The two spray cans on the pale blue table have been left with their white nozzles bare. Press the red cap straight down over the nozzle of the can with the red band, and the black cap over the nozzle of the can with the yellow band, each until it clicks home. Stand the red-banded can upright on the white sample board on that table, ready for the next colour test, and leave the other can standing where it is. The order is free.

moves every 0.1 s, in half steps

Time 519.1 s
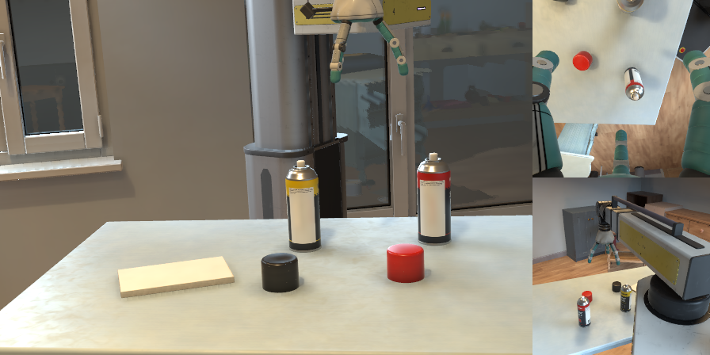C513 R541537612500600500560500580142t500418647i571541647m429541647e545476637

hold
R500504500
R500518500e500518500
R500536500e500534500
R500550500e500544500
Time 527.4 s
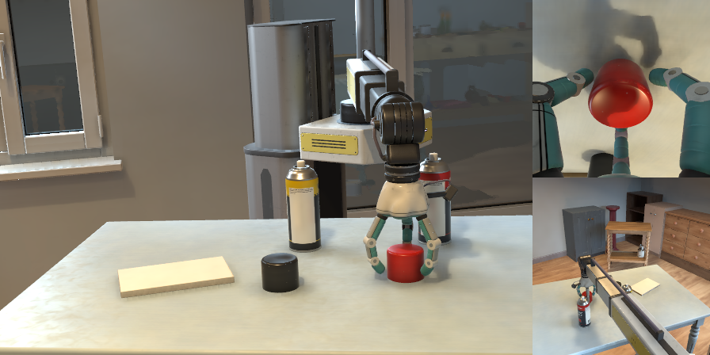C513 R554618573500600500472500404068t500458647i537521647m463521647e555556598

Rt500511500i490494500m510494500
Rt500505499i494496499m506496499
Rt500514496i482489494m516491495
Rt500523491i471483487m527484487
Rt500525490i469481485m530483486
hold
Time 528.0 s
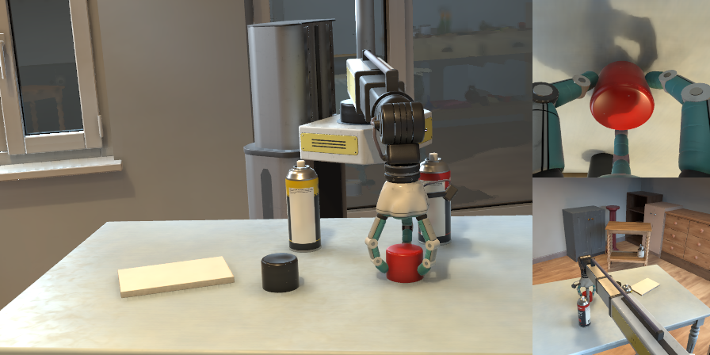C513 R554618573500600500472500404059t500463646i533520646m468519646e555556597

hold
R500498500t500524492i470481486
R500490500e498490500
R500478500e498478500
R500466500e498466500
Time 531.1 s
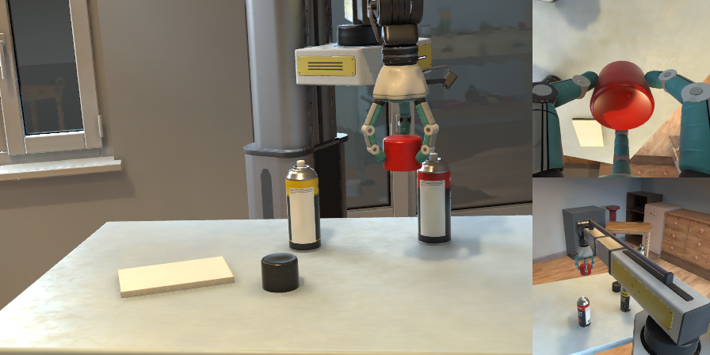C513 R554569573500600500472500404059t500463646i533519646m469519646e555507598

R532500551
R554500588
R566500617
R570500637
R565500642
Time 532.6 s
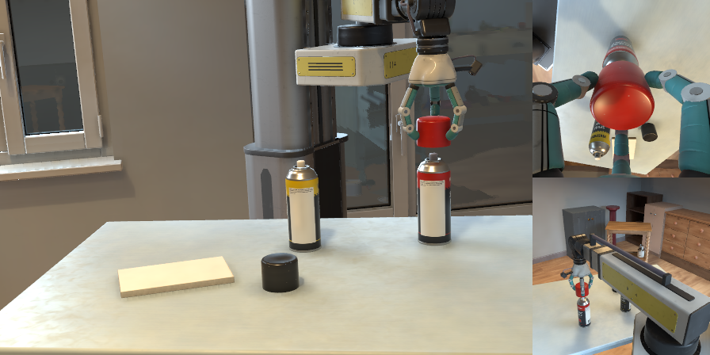C513 R577569620500600500472500404059t500463646i533519646m469519646e574507645

R500540500e500538500
R500550500e500546500
R500552500e500546500
R500546500e500546500
R500534500e500534500
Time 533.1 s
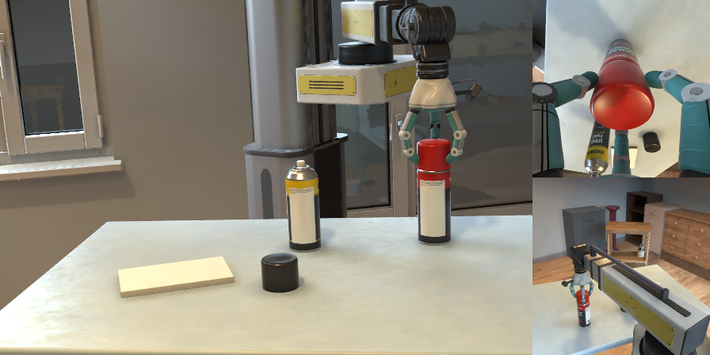C513 R577581620500600500472500404059t500462646i533519646m468518646e574519645

Ri470480485m528481486
Rt500524492i471483487m529484487
hold
hold
R500500498
R500490498e500488502
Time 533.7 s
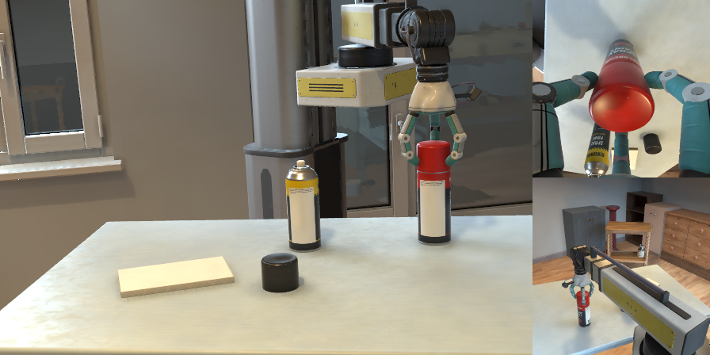C513 R577582620500600500472500404058t500462645i533519645m469519645e574521645

R500474498e500472502
R500454498e500460500
R502440502e500452500
R502436500e500452500
R500438500e500454500
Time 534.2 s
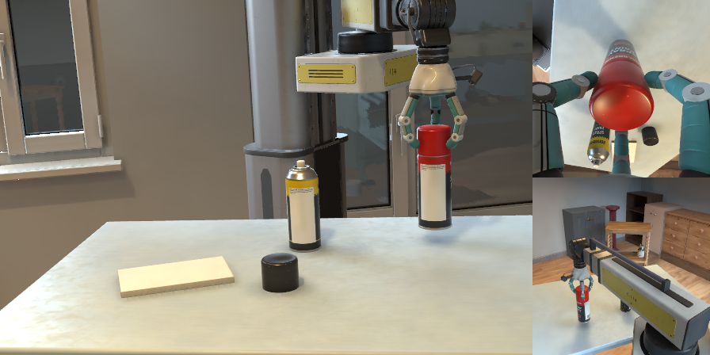C513 R577572620500600500472500404059t500462646i533519645m469519645e574511645

R500440500e498454500
R500450502e498454500
R500466500e498470500
Re498490500
R500500500
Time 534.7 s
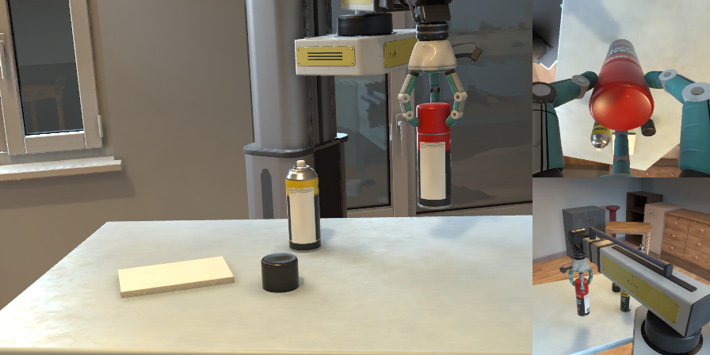C513 R577563620500600500472500404059t500462646i533519645m469519645e574501645

hold
hold
hold
R498500500
R491500494
R481500484
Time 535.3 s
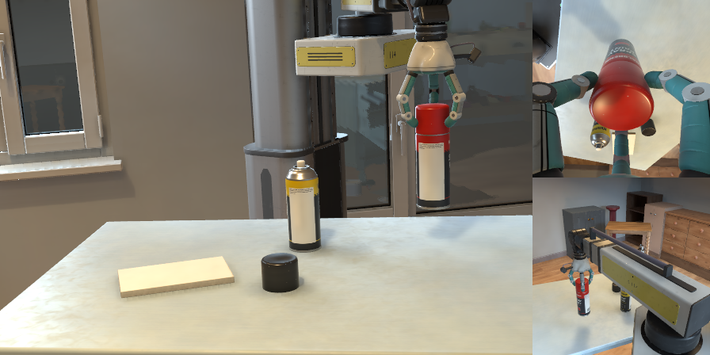C513 R576563619500600500472500404059t500462646i533519645m469519645e574501644

R469500473
R455500462
R440500455
R427500448
R413500444
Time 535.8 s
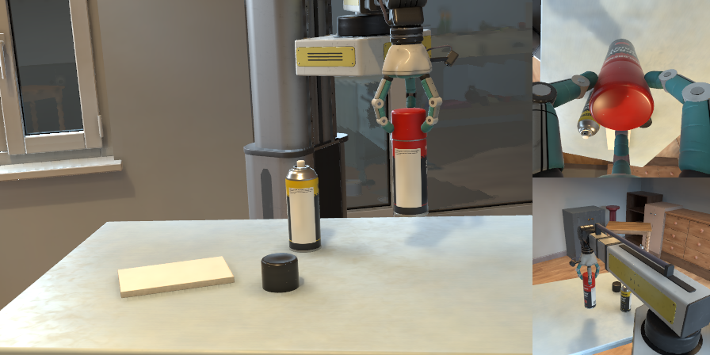C513 R561563608500600500472500404059t500462646i533519645m469519645e563501634

R400500439
R388500439
R375500442
R364500446
R355500450
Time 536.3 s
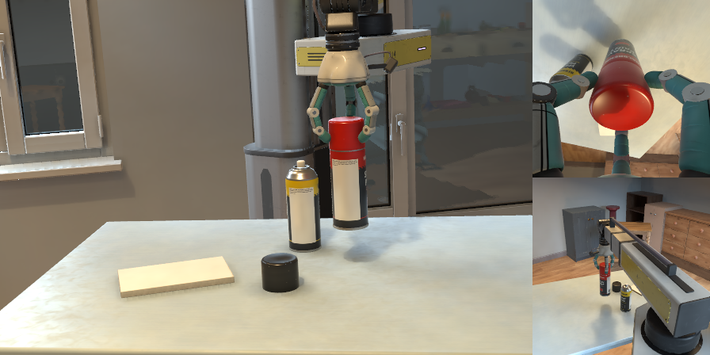C513 R529563593500600500472500404059t500462646i533519645m469519645e537501618

R348500455
R344500464
R344500473
R347500481
R351500488
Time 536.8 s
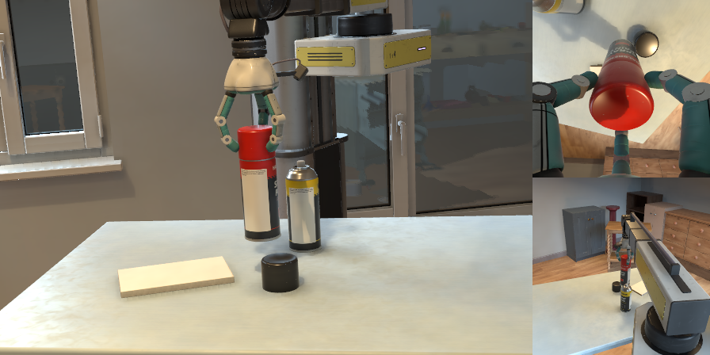C513 R488563585500600500472500404059t500462646i533519645m469519645e501501608

R360500494
R373500501i470484487m528482487
R389500504
R405500507
R425500507
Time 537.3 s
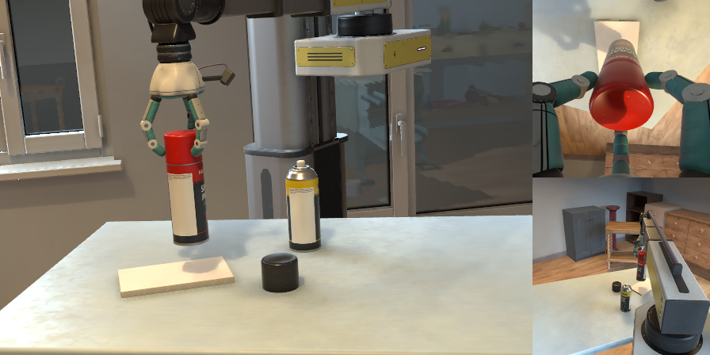C513 R458563585500600500472500404059t500462646i532520645m468518645e473501607

R445500507
R466500505
R485500503
Ri471482487m529484487
R502498500
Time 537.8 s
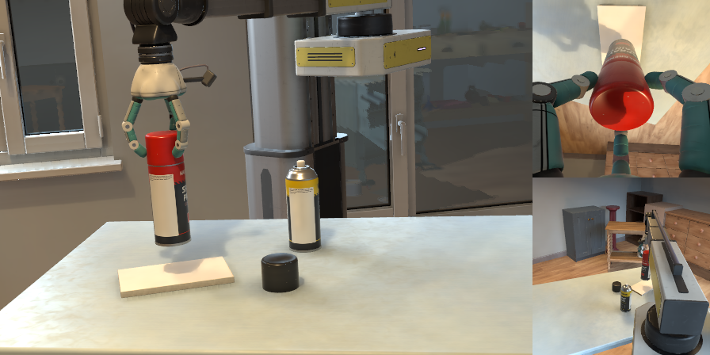C513 R452563586500600500472500404059t500462646i532519645m468518645e465501607

hold
hold
R500506500e498508500
R500520500e498522500
R500536500e498536500
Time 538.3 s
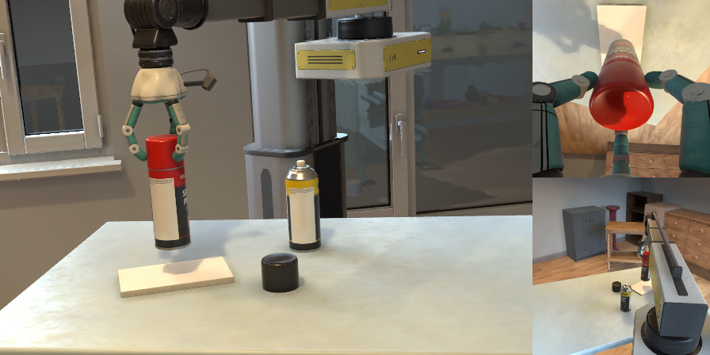C513 R451566586500600500472500404059t500462646i533519645m468518645e465503607

R502550500e500544500
R502556500e500546500
R502554500e500546500
R500546500e498546500
R500530500e498534500
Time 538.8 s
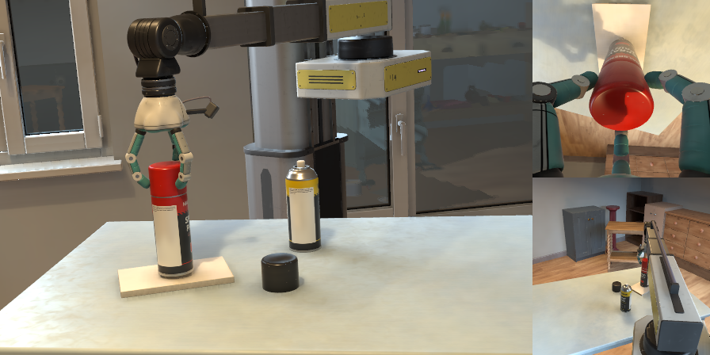C513 R451578586500600500472500404059t500462646i533519645m468518645e465515607

Re498514500
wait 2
R500500502
hold
R500502500t500512497i484490495m516491495
Rt500499500i499500500m500500501
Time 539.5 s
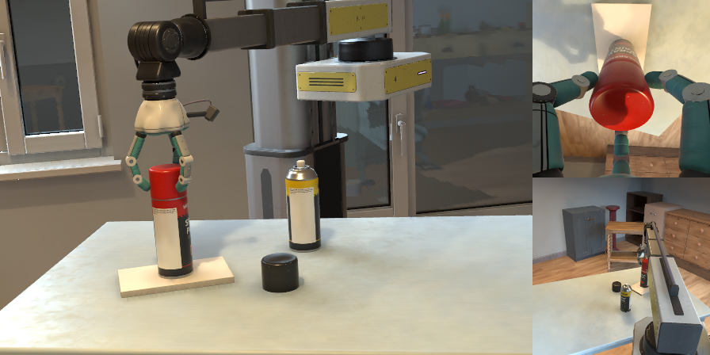C513 R452579586500600500472500404059t500462646i533519645m468519645e465517607

R500502500i500500501m499500500
Ri500500501
Rt500499500i500499500m500500499
Ri500500499
Rt500495500i503502499m496502500
Rt500491501i508504500m490505501
Rt500488501i511506501m488507501
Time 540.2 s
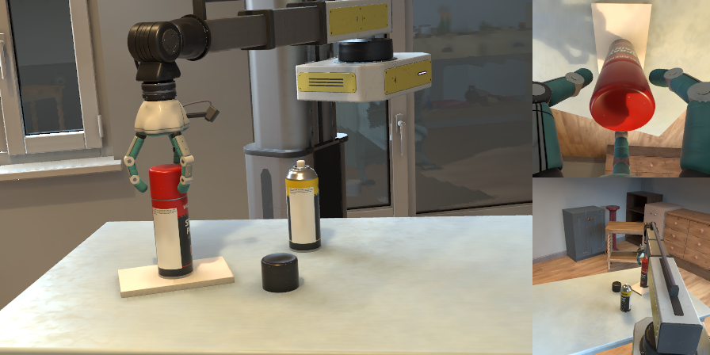C513 R451579586500600500472500404076t500453646i540523646m461523646e465517607

Rt500490501i510505501m489506501
Rt500494500m494503500
hold
hold
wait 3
R500496500
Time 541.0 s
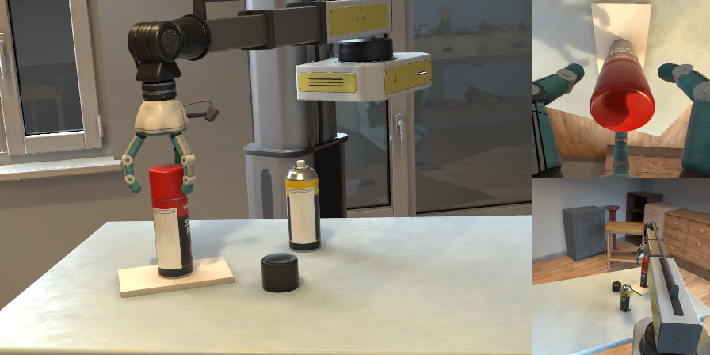C513 R452579586500600500472500404093t500445647i547527647m453527646e465517607

R500482500e498482500
R500464502e498466500
R500452502e498456500
R500448500e500454500
R500454500e498454498
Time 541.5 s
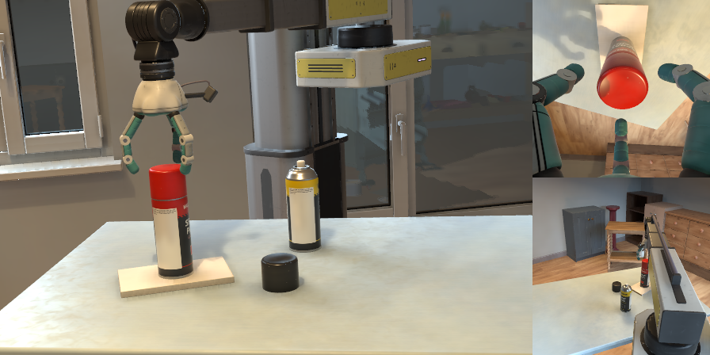C513 R451569586500600500472500404093t500445647i547527647m453527646e465508607

R500466500e500466500
hold
hold
hold
hold
hold
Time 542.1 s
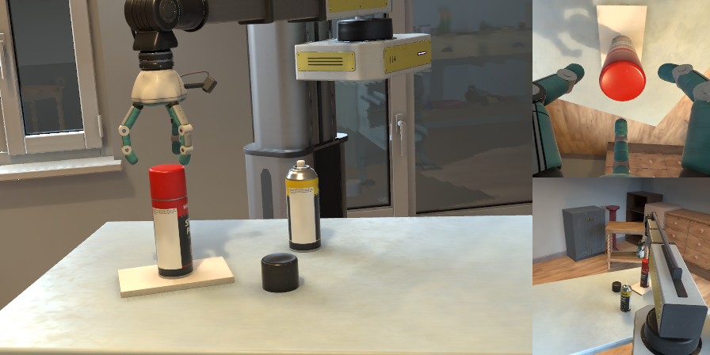C513 R451566586500600500472500404093t500445647i547527647m453527646e465504607

R507500497
R525500489
R556500475
R587500463
R613500456
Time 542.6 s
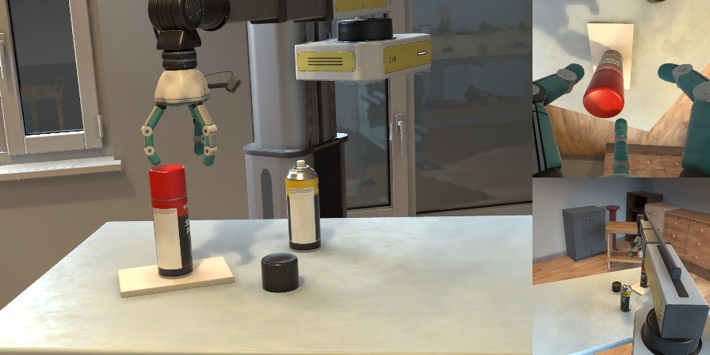C513 R462566581500600500472500404093t500445647i547527647m453527646e475504603

R628500452
R633500458
R624500464
R603500474
R575500483
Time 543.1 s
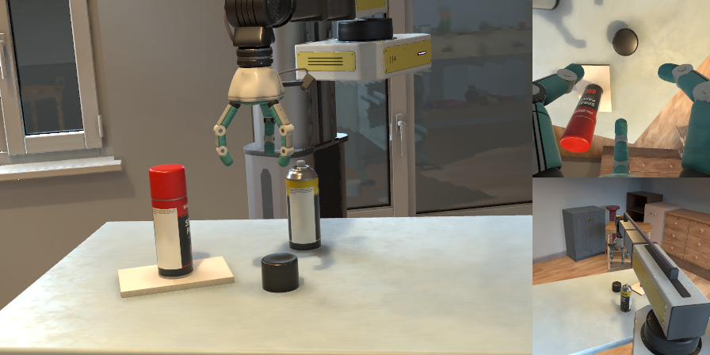C513 R496566571499600500472500404093t500445647i547527647m453527646e503504594

R540500492
hold
R502500500
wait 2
R500502500
R500510500e498510500
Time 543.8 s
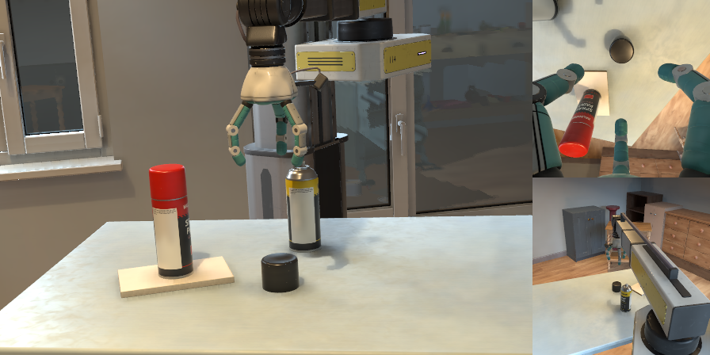C513 R499566570500600500472500404093t500445647i547527647m453527646e507504594

R500522500e498522500
R500536500e498536500
R500548500e498544500
R500558500e498546500
R500560500e498546500
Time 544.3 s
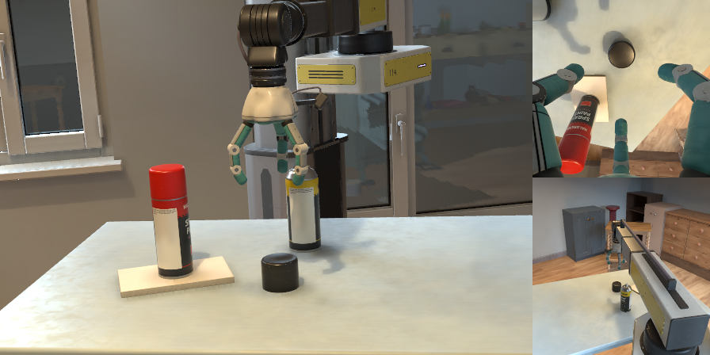C513 R499575570500600500472500404093t500445647i547527647m453527646e507514594

R500558500e498546498
R500558500e498546500
R500560500e498546500
R500558500e498546500
R500558500e498546500
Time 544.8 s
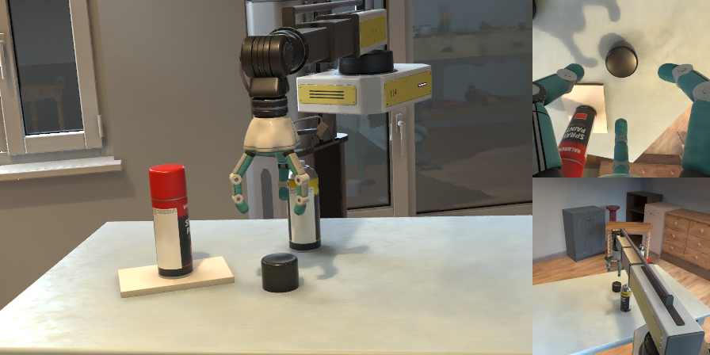C513 R499588570500600500472500404093t500445647i547527647m453527646e507526594

R500558500e500546500
R500560500e500546500
R500558500e500546500
R500556500e500546500
R500546500e500546500
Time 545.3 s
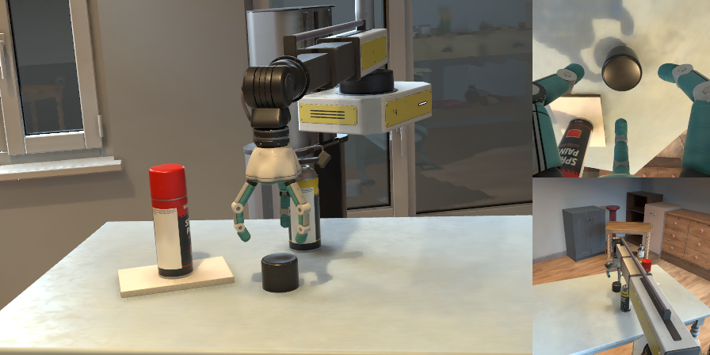C513 R499600570500600500472500404093t500445647i547527647m453527646e507539594

R500532500e500532500
hold
hold
hold
R500506500
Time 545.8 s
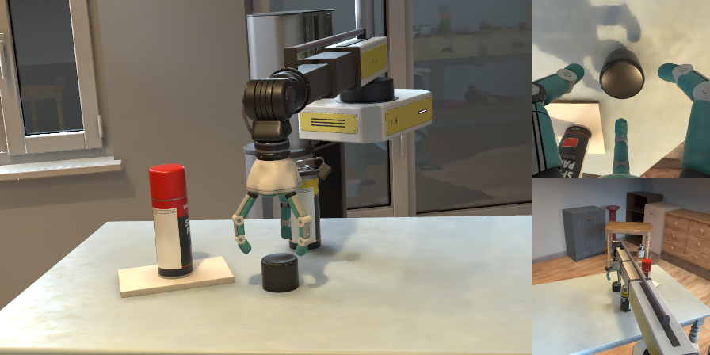C513 R499604570500600500472500404093t500445647i547527647m453527646e507543594

R500520500e500520500
R500536500e500536500
R500548500e500544500
R500552500e500546500
R502548500e500546500
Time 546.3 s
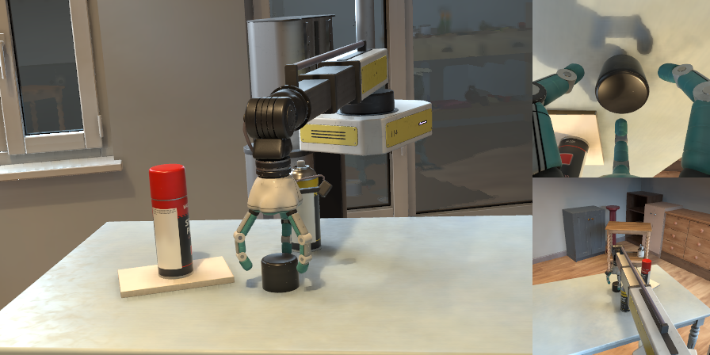C513 R499612570500600500472500404093t500445647i547527647m453527646e507552594

R502536500e500536500
hold
hold
hold
hold
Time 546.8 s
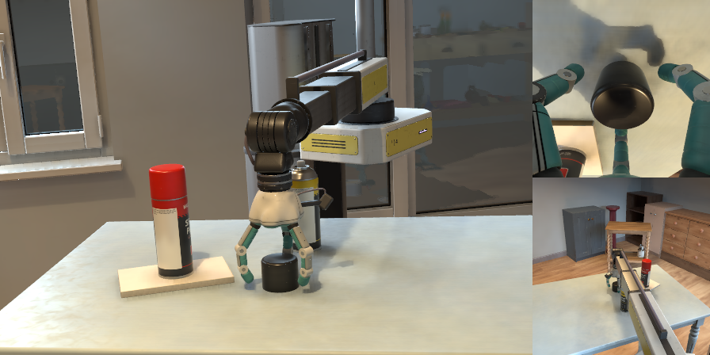C513 R499618570500600500472500404093t500445647i547527647m453527646e507556594

Rt500501500m501500500
Rt500504500i497498500m504498500
Rt500508500i494497500m507496500
Rt500510500i491495500m509495500
Rt500511500i490494500m510494500
Rt500511500i490494500m510494500
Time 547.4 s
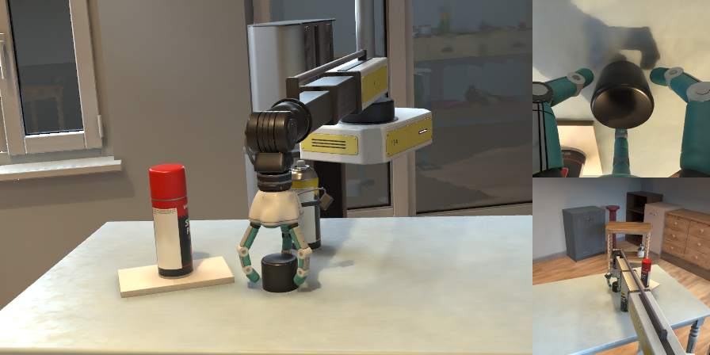C513 R499618570500600500472500404069t500458647i538522647m463521646e507556594

Rt500511500i490494500m510494500
Rt500503499i496498499m504498499
Rt500511496i485491495m515491495
Rt500521493i473485489m526485489
Rt500525491i469482486m531482486
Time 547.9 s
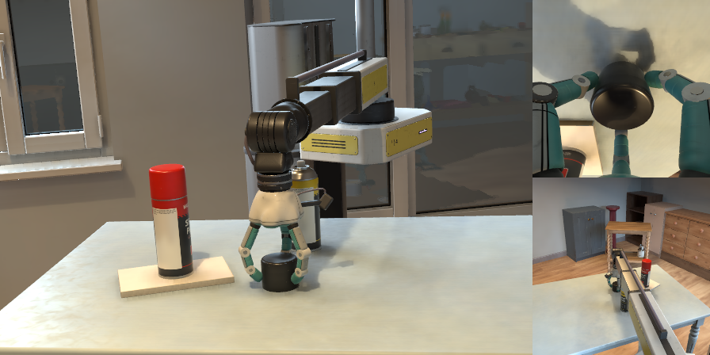C513 R499618570500600500472500404059t500463646i533519646m467519646e507556594

hold
Ri470483487
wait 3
R500494500e498494500
R500482500e498484500
R500470500e498470500
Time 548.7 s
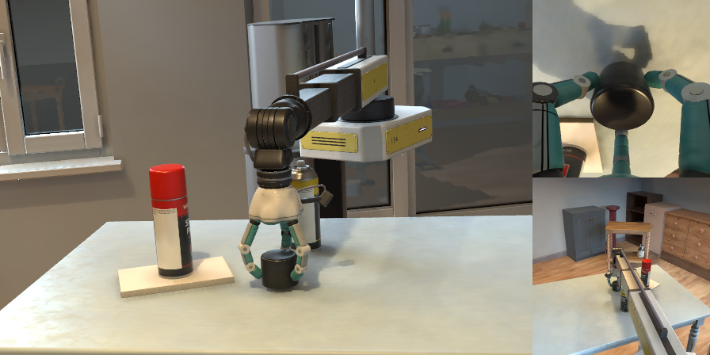C513 R499615570500600500472500404059t500463646i533519646m468519646e507555594

R500460500e498462500
R500450500e498456500
R500440500e498454500
R500440500e498454500
R500440500e498454500
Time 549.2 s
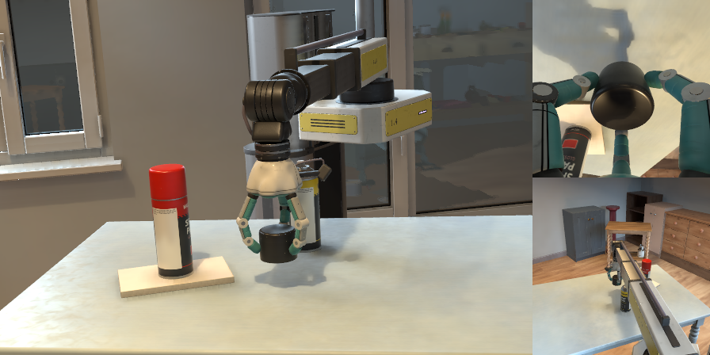C513 R499603570500600500472500404059t500463646i533519646m468519646e507543594

R500442500e498454500
R500440500e498454500
R500440500e498454500
R500442500e500454500
R500440500e500454500
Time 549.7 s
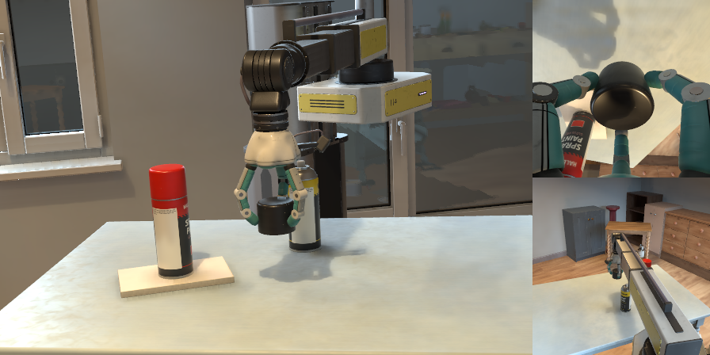C513 R499591570500600500472500404059t500463646i533519646m468519646e507531594

R500442500e500454500
R500440500m529481487e500454500
R500440500e500454500
R500440500e500454500
R500442500e500454500
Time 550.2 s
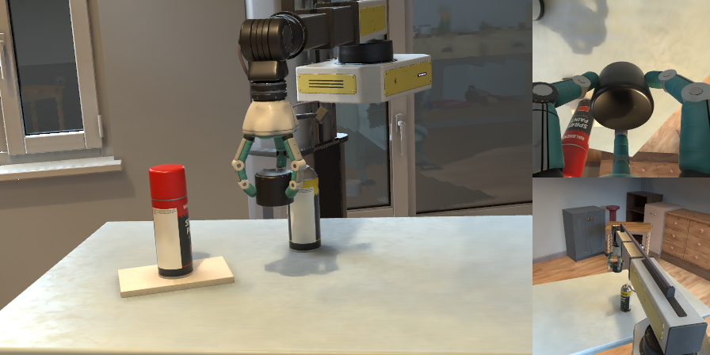C513 R499578570500600500472500404059t500463646i533519646m467519646e507518594

R500442500e500454500
R502446500e500454500
R502456500e500456500
R500470500e500472500
hold
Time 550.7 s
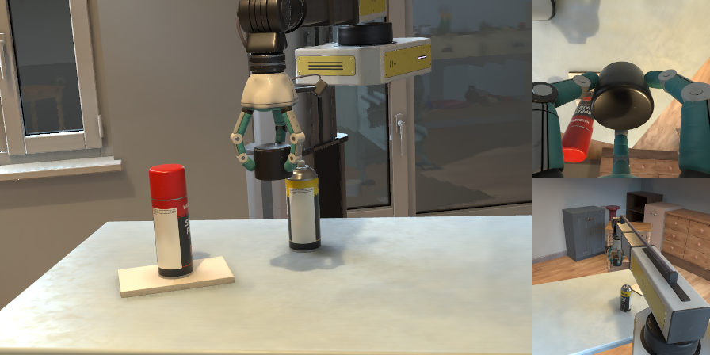C513 R499568570500600500472500404059t500463646i533519646m467519646e507507594

hold
hold
hold
hold
R502500509
R508500532
